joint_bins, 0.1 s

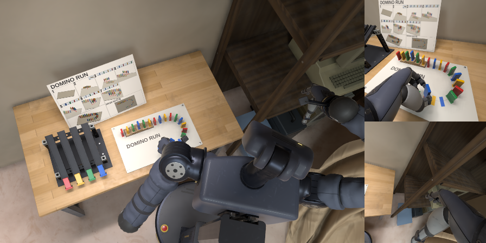R joints 4 136 43 133 119 -66 66, 350 -176 586, 0 0 -100, 100 0 0, 96, tips 15 -12 123, 21 106 124, 4 106 125, -13 107 122, -28 104 102. L joints -41 22 -15 125 -35 -59 123, 298 259 65, 48 -27 -83, -35 -93 10, 10, tips 15 -30 124, 15 -64 125, 6 -45 63, -10 -42 56, -22 -42 51. Torso joints 815. Base. Camera -185 245 1470, 39 -1 -92, 19 -98 9

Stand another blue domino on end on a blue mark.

128 128 128 128 128 128 128 255 128 128 128 128 128 128 128 128 128 128 128 128 128 128 128 130 126 126 118 113 146 137 0 128 128 128 128 128 128 128 128 128 128 128 128 128 128 128 128 128 128 128
